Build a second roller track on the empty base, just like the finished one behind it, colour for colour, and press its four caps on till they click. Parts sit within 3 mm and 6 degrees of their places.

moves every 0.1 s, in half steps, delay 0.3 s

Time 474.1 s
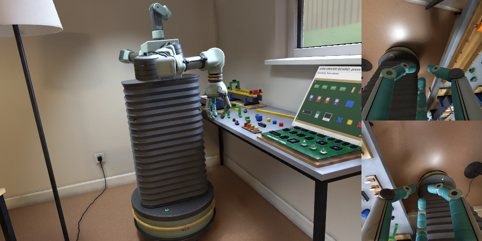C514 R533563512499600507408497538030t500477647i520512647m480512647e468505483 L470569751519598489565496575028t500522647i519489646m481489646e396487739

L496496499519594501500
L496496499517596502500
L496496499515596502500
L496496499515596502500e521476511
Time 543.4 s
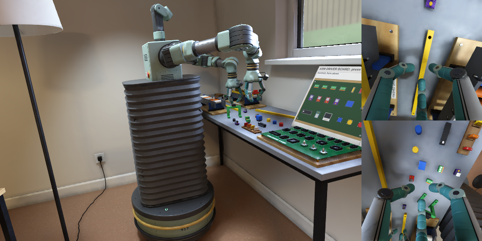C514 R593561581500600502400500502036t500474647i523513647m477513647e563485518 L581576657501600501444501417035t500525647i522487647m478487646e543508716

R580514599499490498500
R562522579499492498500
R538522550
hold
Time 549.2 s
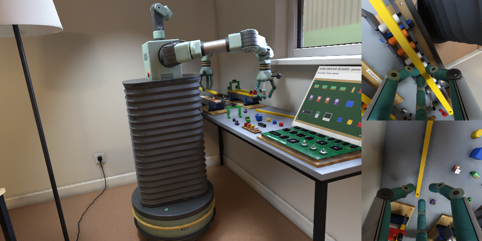C514 R617564609500600500401500489036t500474647i523513647m477513647e578488552 L538555672493600497404493473012t500517646i509492644m491492644e526491741

L498500499
hold
R499498496 L498500499i497507497
R508500477500494500500 L498504499499502498500
R521502453499486498500 L496508499497502497500
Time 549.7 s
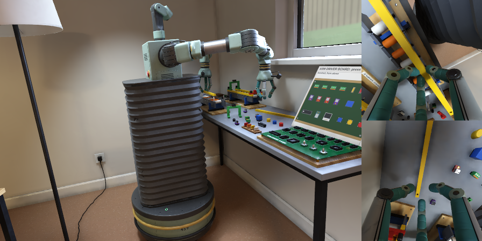C514 R617565609500600500401500489036t500474647i523513647m477513647e578488552 L536557671493600497404492473012t500517646i509492644m491492644e526492741

R534512427499476498500 L498510499i495505497m504505498
R542524410499466498500 L498510499
R542548408500460500500 L499510498
R538570417500458500500 L498508501
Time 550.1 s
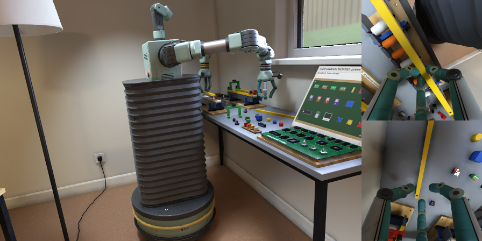C514 R618565606500600500401500487036t500474647i523513647m477513647e578488550 L536557671493600497404493473012t500518646i509492644m491492644e526493741

R527586439500462500500 L498506499
R516590460499468498500 L496506499
R507580480
R502564491 L496504499
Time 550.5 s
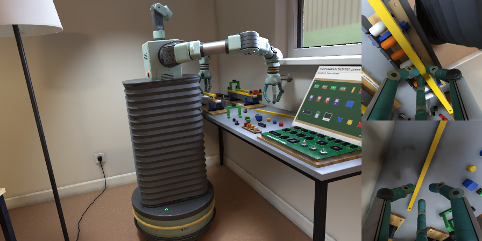C514 R624571593500600500405500469036t500474647i523513647m477513647e577491545 L536559671494600496404493474012t500517646i509492644m491492644e526494742

R499540498 L496504501
L498504501
hold
R498500501
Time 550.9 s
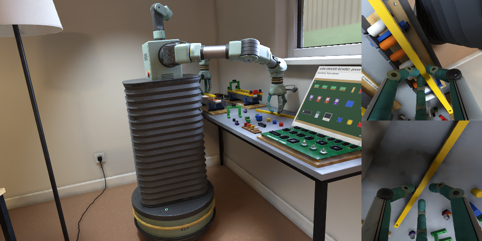C514 R627584589500600500410500456036t500474647i523513647m477513647e577499545 L535560671494600496404493474012t500517646i509492644m491492644e526495742

hold
hold
L498504501
L498510501
L498518501
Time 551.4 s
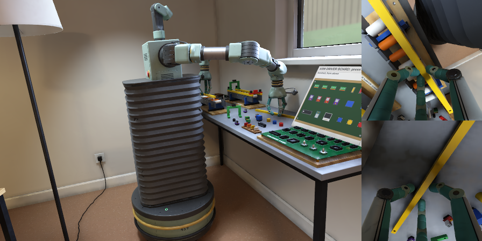C514 R627587588501600500410501456036t500474647i523513647m477513647e577501545 L535561671494600496404493474012t500517646i509492644m491492644e526496742

L498522501t500492497i497506498m504505497
L498524501
L498522499
Ri500501500 L498514499
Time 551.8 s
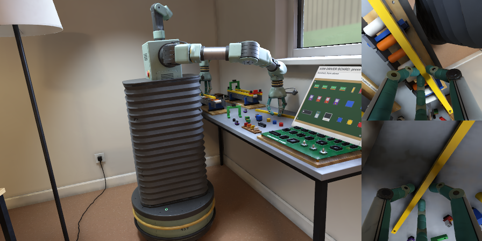C514 R627587588501600500410501456036t500474647i523513647m477513646e577501545 L535563671494600496404493474012t500517646i509492644m491492644e526497742

Lt500493497i498505498m502504498
Li498504498
Li499504498m501504498
hold
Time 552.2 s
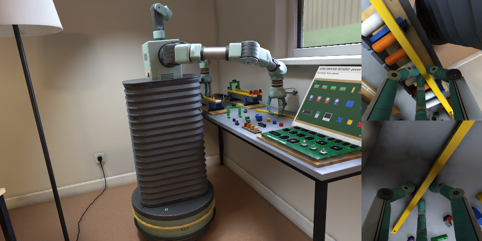C514 R627587589501600500410501456036t500474647i523513646m477513646e577501545 L535567671494600496404493474012t500518647i509492645m491492644e526499741

hold
Rt500505500i493496500m507496500 Lt500496498i499502499m501502499
Ri492495500m508495500 Lt500501500i500500501m500500501
Rt500506500i496497500m504498500 Lt500502500i501499500m499499500
